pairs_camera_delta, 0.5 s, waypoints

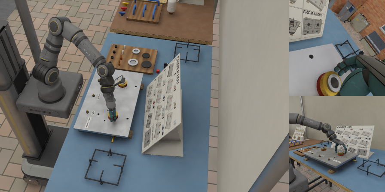R -152 83 1461, -2 66 75, 13 75 -65, 62, tips 12 2 104, 20 77 106, 6 76 105. Base. Camera 1229, 3 -65 -76

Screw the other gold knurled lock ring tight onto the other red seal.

position x=-1 y=+2 z=+1 rotation rx=+1.2 ry=-34.2 rz=-39.3 grip=+1 thumb thumb_x=+0 thumb_y=+0 thumb_z=+0 middle middle_x=+0 middle_y=+0 middle_z=+0 | base forward=+0 left=-1 turn_left=+0.0
